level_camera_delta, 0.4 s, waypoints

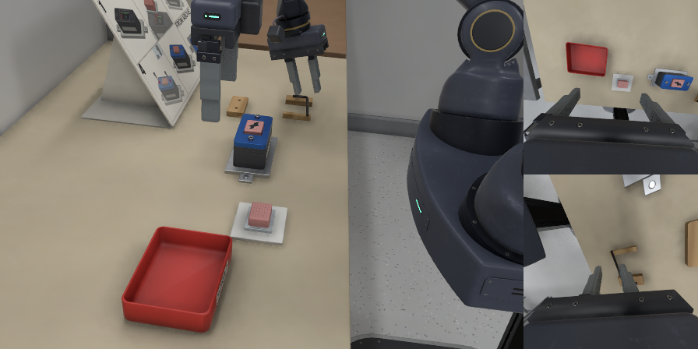R 122 453 1041, 29 95 -6, -90 30 33, 32. L -35 275 609, 0 100 0, 12 0 99, 110. Base. Camera 521, 3 54 84, 100 -6 0

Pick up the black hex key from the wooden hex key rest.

R496521503494469495490 L500500500 B500500500
